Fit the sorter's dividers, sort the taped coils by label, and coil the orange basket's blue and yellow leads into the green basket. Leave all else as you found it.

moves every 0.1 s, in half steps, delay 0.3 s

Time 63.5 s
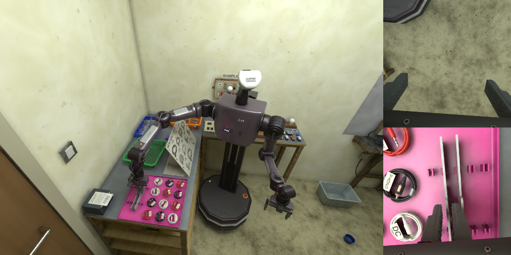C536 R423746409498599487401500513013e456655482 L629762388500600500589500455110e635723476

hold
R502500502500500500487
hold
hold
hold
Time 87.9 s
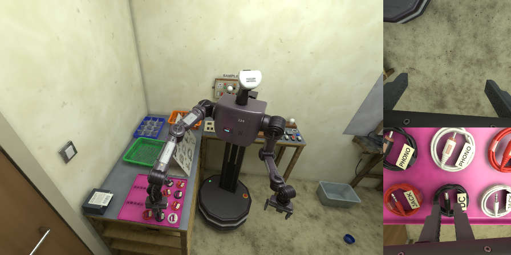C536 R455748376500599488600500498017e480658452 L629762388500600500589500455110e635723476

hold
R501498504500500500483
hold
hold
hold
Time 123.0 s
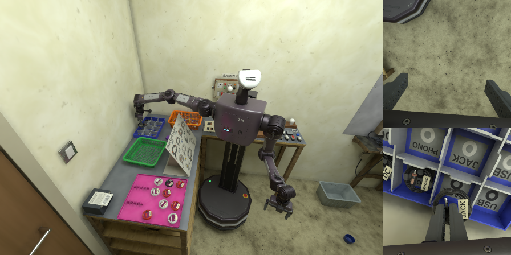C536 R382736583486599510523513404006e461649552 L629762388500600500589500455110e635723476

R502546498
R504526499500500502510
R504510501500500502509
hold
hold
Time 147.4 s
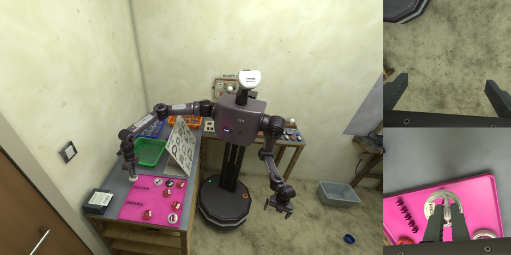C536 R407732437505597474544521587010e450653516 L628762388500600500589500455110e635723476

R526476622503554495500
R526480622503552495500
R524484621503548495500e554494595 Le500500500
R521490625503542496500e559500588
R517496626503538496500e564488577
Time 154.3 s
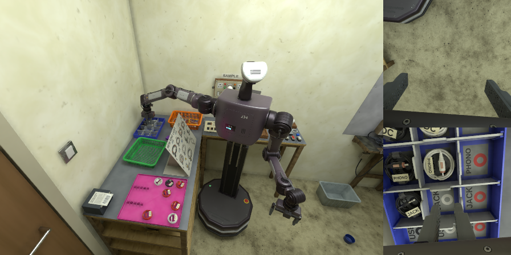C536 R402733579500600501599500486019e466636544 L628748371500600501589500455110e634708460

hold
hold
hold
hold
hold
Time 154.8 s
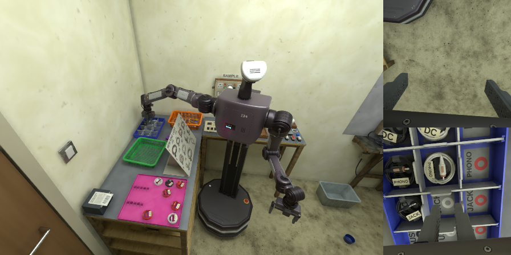C536 R403734583500600500599500486019e466636545 L628747374500600500589500455110e634708461

hold
R506490493500500500497
R508480481
R512480462500502500500
R515488440498506500500
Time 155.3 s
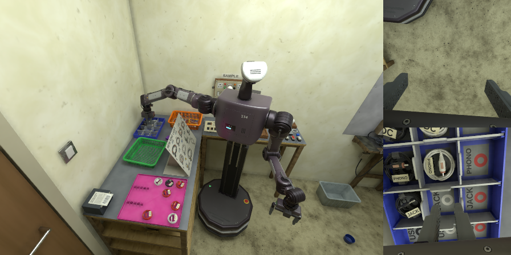C536 R403734582500600500599500486019e466635545 L628747374500600500589500455110e634708461

R519492420494512501500
R520492404494518501500
R522490392495520503500
R526490385495518505500
R527492381493516503500
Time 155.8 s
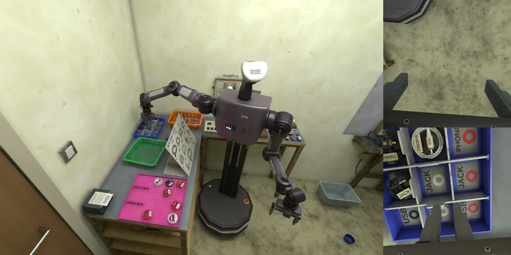C536 R406731566500600498598500479016e474630554 L628747374500600500589500455110e634708461

R525496379494516501500e509520508
R523498378496514499500
R519498377496510499500
R519498379496506499500
R517498377495504497500
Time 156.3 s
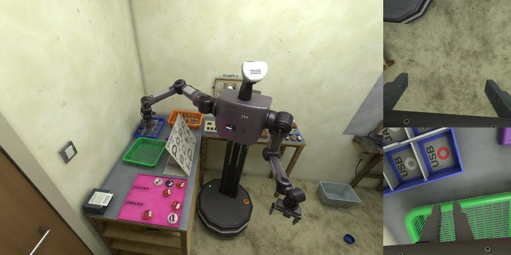C536 R412729533496600494593501463016e480633558 L628747374500600500589500455110e634708461

R515498379497500495500e456514456
R513498380499496496500
R511496380501494496500
R509498379501490496500
R508498381502486498500
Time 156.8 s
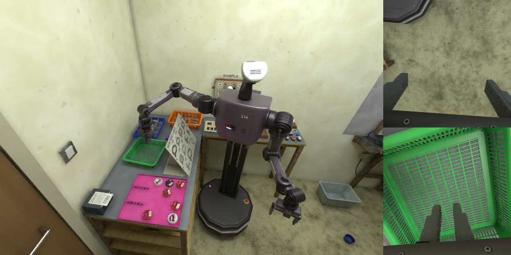C536 R416729499498600492591498459016e468636548 L628747374500600500589500455110e634707461

R508498381502484498500
R506500381504480499500
R506504381504476501500
R511504380504472503500
R518502383504470503500e477498387
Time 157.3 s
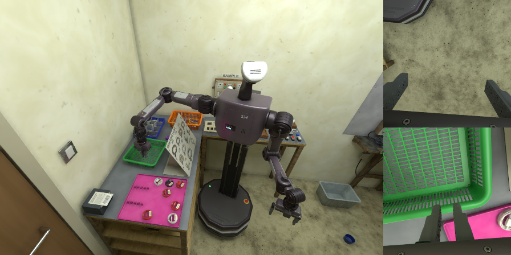C536 R417729465502600494596496471016e453636524 L628747374500600500589500455110e634707461

R541502392505470505500
R561502402505468505500
R581504415505468503500
R593504425507470504500
R603506438509474504500e512496421
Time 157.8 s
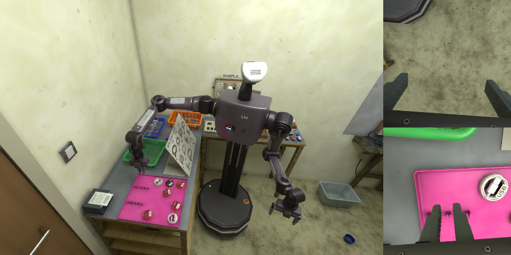C536 R424731432501600500600499498016e448636495 L628747373500600500589500455110e634708461

R607506449510478502500e517484420
R601506464510486500500e520480424
R590512480510494500500e522492435
R557518491e514502460
R525524499
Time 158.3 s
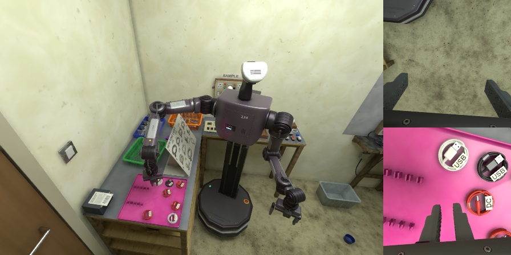C536 R450733414497600508597501523016e452634474 L628747374500600500589500455110e634708461

R506516501
R502504502500498500500
hold
hold
hold
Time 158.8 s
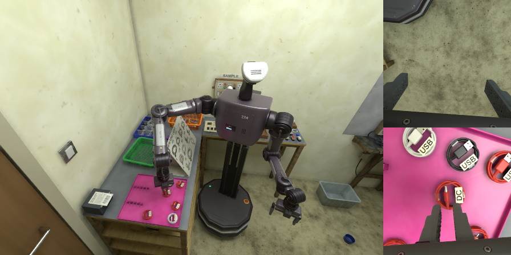C536 R461738412497599512597500525016e454635469 L628747374500600500589500455110e634708461

hold
R500498502
R498498502
hold
hold
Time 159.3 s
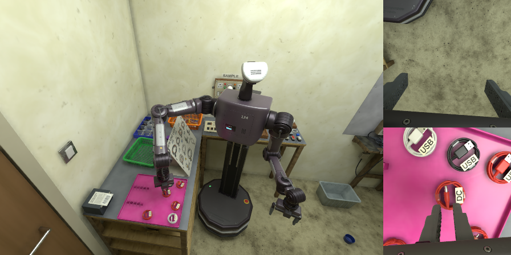C536 R461738412497599512597500526016e454635469 L628747374500600500589500455110e634708461

R502498502
hold
R501504504
R501516506
R500530508
R500542508
R502542509500498500500
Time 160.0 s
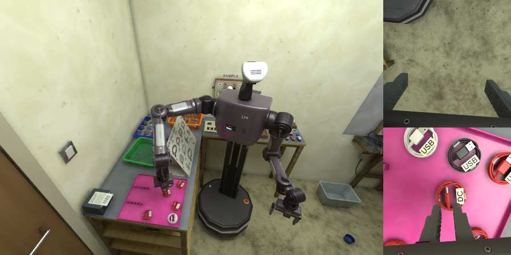C536 R460739413497599512597500526016e454636469 L628747374500600500589500455110e634708461

R502530502
R502516500
hold
R502500502
R500498502500500500484
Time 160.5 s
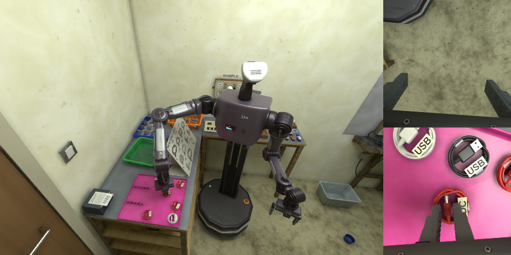C536 R460749413497599512596500526016e455640467 L628747374500600500589500455110e634708461

hold
hold
hold
R502502502
R499510504
hold
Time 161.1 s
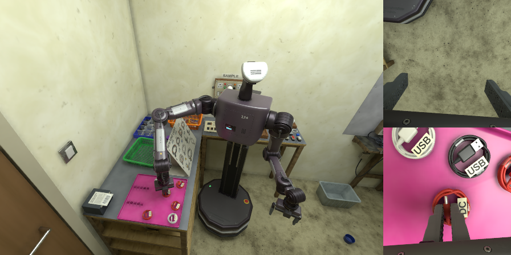C536 R460748413497599512596500526008e454639468 L628747374500600500589500455110e634707461

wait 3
R500504502
R500502502
R502500502
R502498502
R502494502
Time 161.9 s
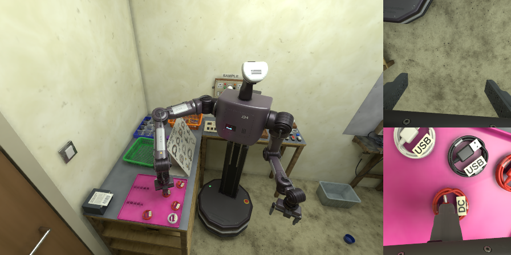C536 R460747413497599512596500526000e454640468 L628747374500600500589500455110e634708461

R502490502
R502486502
R502484502
R500488500500500500518
R502494500
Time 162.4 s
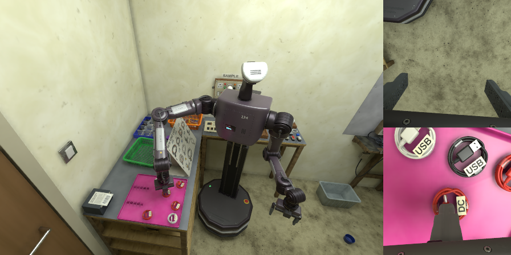C536 R460746414497599512596500526000e454639468 L628747374500600500589500455110e634708461

R502496502
hold
hold
hold
R502500500
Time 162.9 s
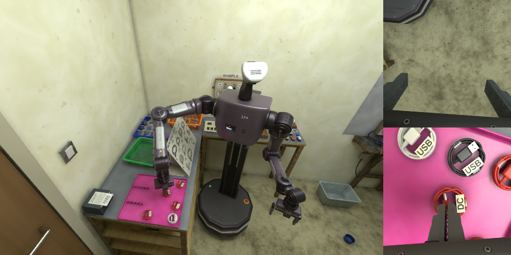C536 R460744413497599512596500526016e454638469 L628747374500600500589500455110e634708461

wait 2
R502498502
hold
R502504502
R500514500500498502500
R500520500500496502500
R500518502
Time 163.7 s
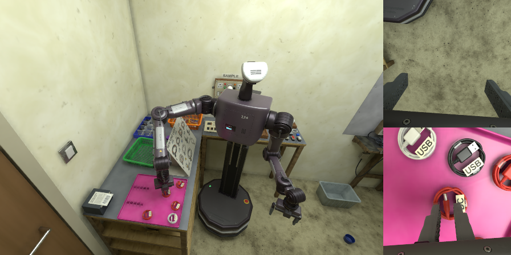C536 R460745414497599512596500526018e454639469 L628747374500600500589500455110e634708461

R500512502
hold
R502500500
R502498500500500500482
hold
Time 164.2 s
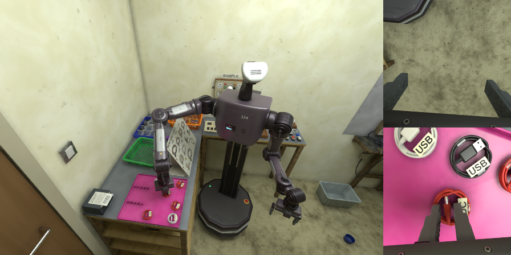C536 R460749413496599512596500528018e455641467 L628747374500600500589500455110e634708461

hold
hold
hold
hold
hold
hold
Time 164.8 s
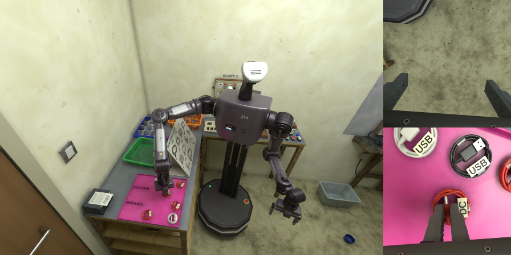C536 R460748413496599512596500528009e455640467 L628747374500600500589500455110e634708461

R502488502
R497468504
R475452511498500500500
R455436511496502501500
R467458512
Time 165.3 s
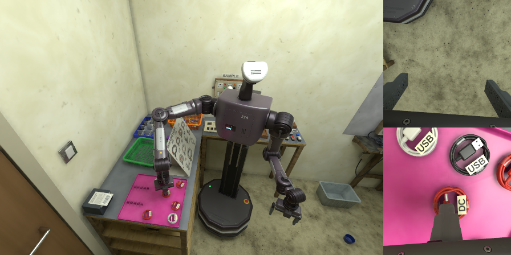C536 R459744413496599512596500528000e454639468 L628747374500600500589500455110e634708461

R491486506
R502498500500500500500
hold
R504498501500500500517
R508494502498500500500
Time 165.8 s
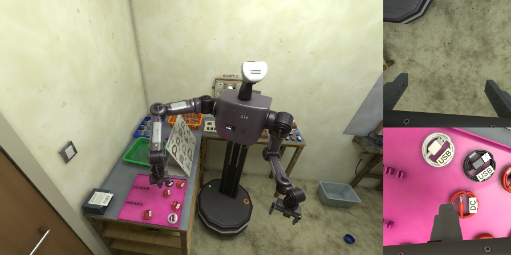C536 R453737415496599510596501527000e452635474 L628747374500600500589500455110e634708461

R516492499492500498500
R530498492485502495500
R535504489485502493500
R524510495493502496500
R511512498
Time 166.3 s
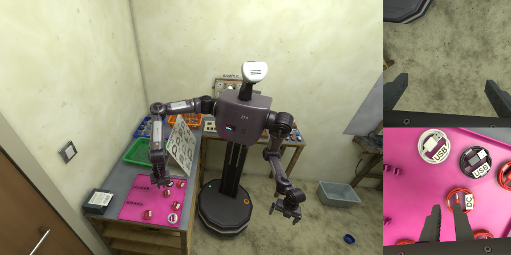C536 R457736414498600504596501527017e451635478 L628747374500600500589500455110e634708461

R504508499
hold
hold
hold
hold
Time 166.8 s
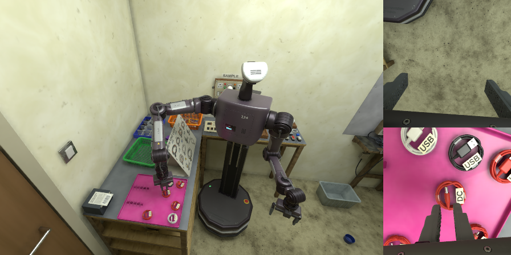C536 R460738412500600501597500526017e451637478 L628747373500600500589500455110e634708461

R502508502
R502522502
R502536502498498500500
R502544502
R502536502
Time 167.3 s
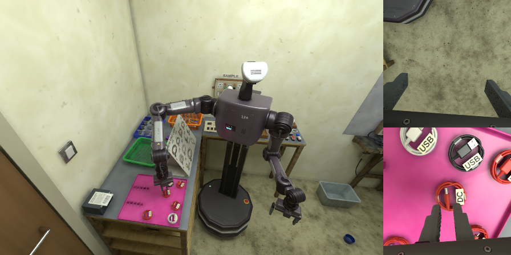C536 R460742413500600500597500526017e451638478 L628747374500600500589500455110e634708461

R502522500
R502510500
hold
hold
R502498502500500500483
